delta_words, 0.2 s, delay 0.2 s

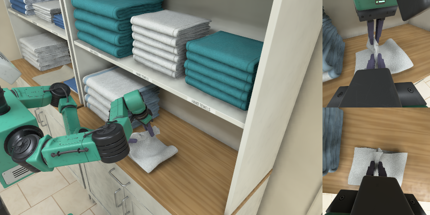R -47 719 889, 24 93 27, 70 2 -71, 11. L -121 724 848, 83 39 40, 44 1 -90, 8. Camera 810, 0 55 84, 100 0 0

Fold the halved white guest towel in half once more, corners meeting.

R left 7 down 16 away 9 tipnear 1 ccw 1 tipleft 2 close 5 L left 9 down 14 away 9 tipnear 1 ccw 2 close 3
